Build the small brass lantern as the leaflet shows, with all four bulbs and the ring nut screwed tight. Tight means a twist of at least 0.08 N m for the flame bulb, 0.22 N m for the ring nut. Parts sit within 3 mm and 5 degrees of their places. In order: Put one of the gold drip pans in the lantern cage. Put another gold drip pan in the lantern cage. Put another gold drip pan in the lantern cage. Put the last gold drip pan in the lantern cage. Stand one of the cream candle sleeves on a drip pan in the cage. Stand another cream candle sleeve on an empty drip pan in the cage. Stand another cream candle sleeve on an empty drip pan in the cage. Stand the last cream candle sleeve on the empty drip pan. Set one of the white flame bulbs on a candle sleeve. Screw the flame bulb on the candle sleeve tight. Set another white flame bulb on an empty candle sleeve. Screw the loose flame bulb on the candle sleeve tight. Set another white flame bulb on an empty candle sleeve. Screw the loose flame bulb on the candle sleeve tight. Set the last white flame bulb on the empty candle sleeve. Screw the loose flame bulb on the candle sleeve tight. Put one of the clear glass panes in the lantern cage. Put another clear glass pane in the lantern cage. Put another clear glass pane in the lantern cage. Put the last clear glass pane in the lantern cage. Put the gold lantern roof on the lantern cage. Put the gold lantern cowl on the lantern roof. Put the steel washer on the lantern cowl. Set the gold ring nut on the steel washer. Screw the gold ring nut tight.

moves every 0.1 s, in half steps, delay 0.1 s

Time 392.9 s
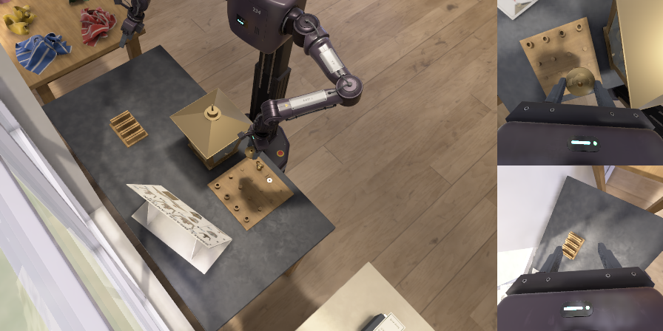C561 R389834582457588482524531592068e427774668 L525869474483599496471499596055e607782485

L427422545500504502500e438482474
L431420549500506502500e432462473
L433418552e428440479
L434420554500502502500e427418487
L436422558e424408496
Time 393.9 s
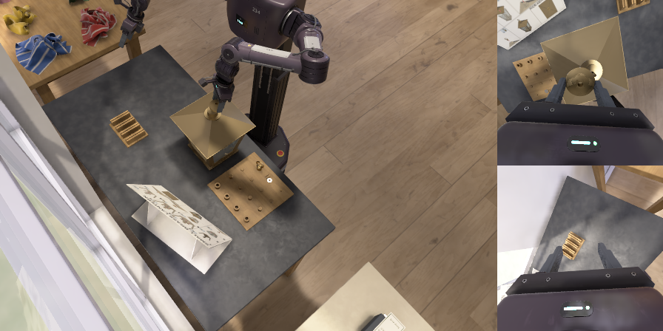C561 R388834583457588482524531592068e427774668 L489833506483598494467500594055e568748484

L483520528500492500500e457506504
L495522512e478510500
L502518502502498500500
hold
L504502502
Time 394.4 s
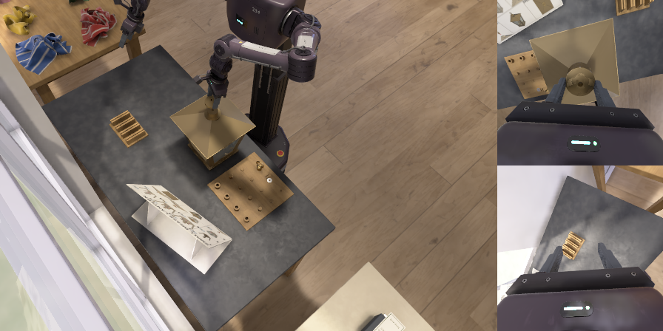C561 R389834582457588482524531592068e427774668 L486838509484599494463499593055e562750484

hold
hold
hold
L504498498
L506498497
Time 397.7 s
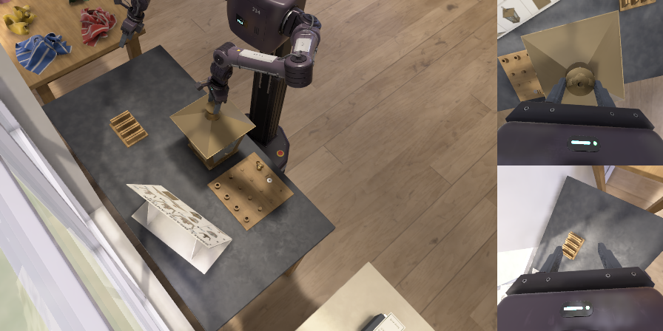C561 R389834583457588482524531592068e427774668 L486847510484598494463500593055e560755482

hold
hold
hold
hold
hold
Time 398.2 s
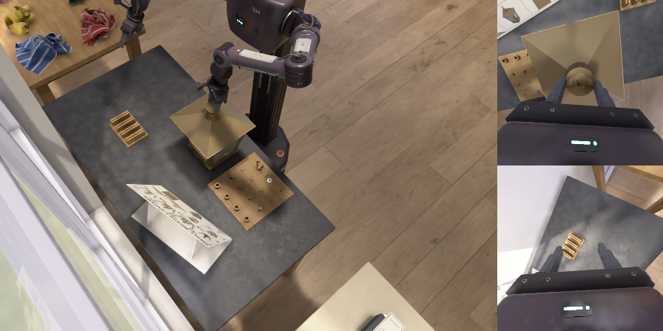C561 R388834583457588482524531592068e427774668 L486847510484599494463500593055e560755482

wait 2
L502496500
L502500500
L504504500
L504508500
L504512500
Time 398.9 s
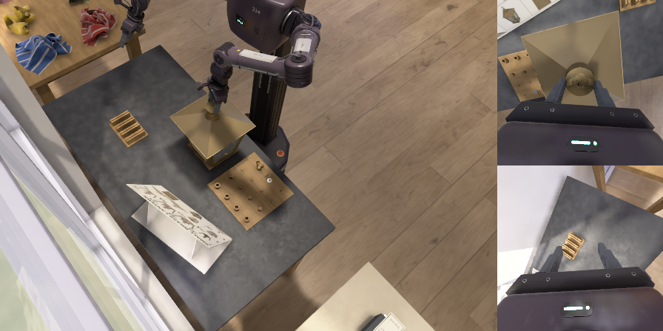C561 R389834583457588482524531592068e427774668 L486847510484598494463500593055e560755482

L504498500
hold
hold
hold
hold
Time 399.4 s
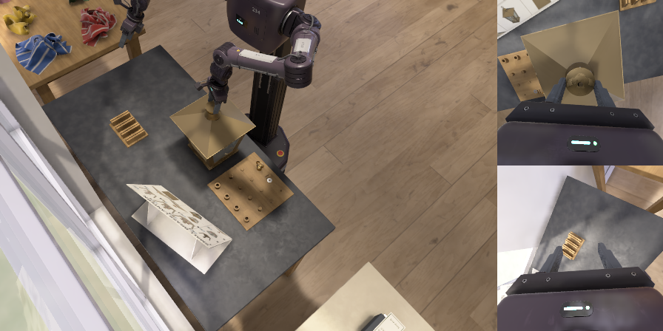C561 R388834583457588482524531592068e427774668 L486847510484599494463500593055e560755482

hold
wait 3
L504502500
L504506500
L504510500
L504498500
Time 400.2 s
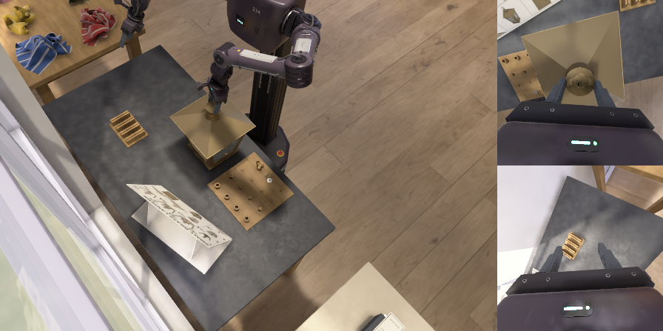C561 R389834583457588482524531592068e427774668 L486847510483598494463500593055e560755482

hold
hold
hold
hold
hold
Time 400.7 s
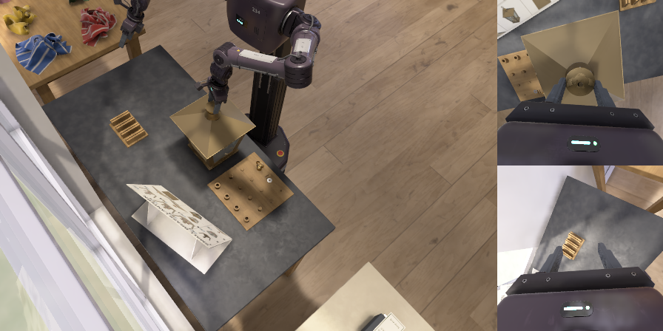C561 R388834583457588482524531592068e427774668 L486847510484599494463500593055e560755482

hold
L502500500
L502502500
L504502500
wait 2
L502502500
L504500502
L506500501
hold
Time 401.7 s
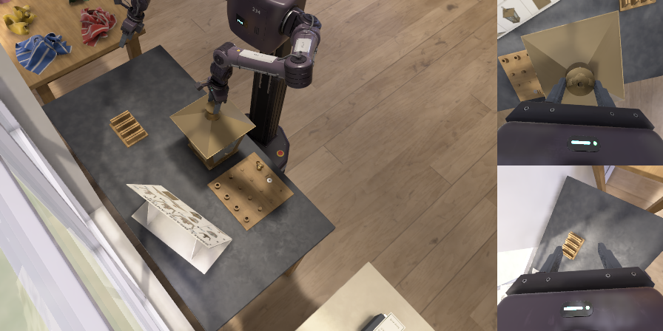C561 R388834583457588482524531592068e427774668 L486847510484599494463500593055e560755482

L502500500
hold
L502500500
L502502500
hold
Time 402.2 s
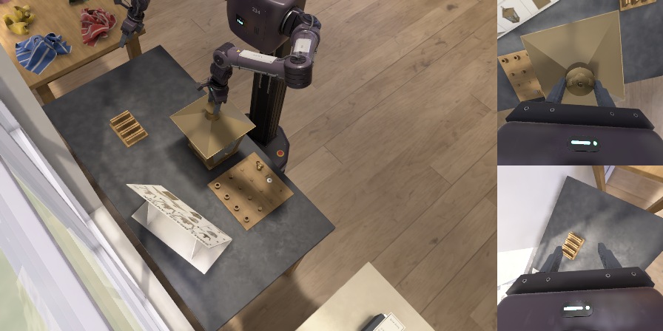C561 R388834583457588482524531592068e427774668 L486847510484599494463500593055e560756482

L504502500
hold
hold
L502500500
L504502500
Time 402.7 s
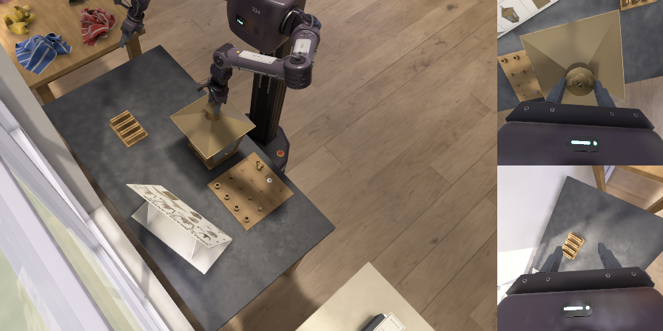C561 R388834583457588482524531592068e427774668 L486848510484599494463500593055e560756482

L504502500
L502502500
hold
L504500500
L504502500
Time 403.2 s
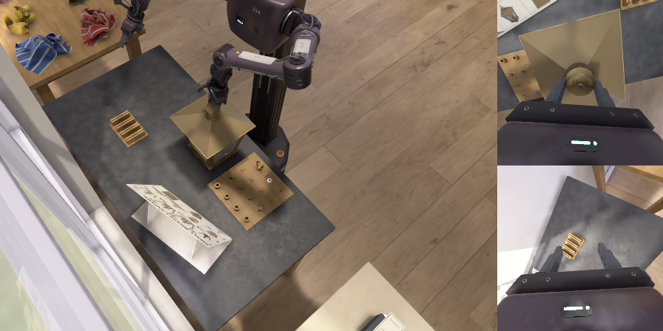C561 R388834583457588482524531592068e427774668 L486849510484599494463500593055e559756482

hold
L504502500
hold
L504500500
L502500500
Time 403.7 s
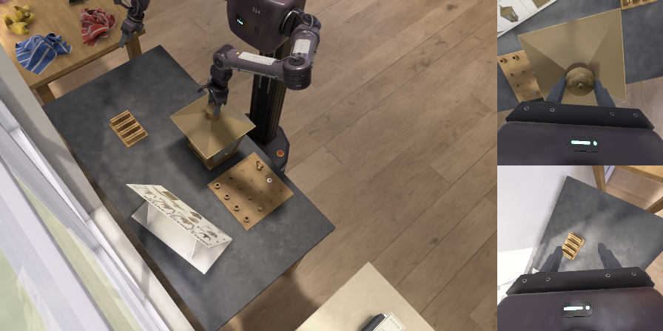C561 R388834583457588482524531592068e427774668 L486850510484599494463500593055e559757482

L502502500
hold
L504502500
L504502500
L504502500
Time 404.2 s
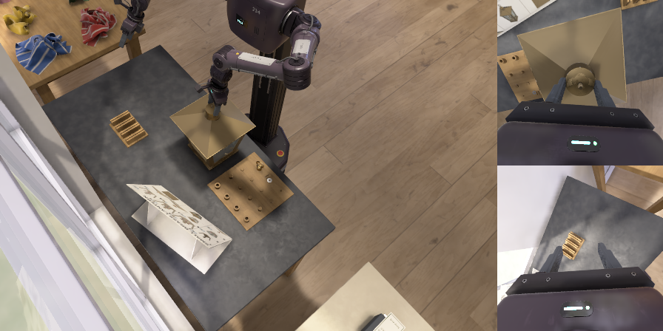C561 R388834583457588482524531592068e427774668 L486851510484599494463500593055e559757482

hold
L504502500
hold
hold
L504502500500500500500
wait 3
L504500500498500500500
L504498500500500500500
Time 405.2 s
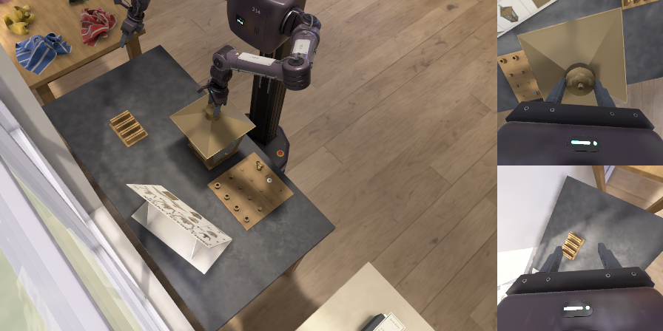C561 R388834583457588482524531592068e427774668 L486851510484598493463501593055e559757482

hold
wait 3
L502500500500500500514
hold
hold
hold
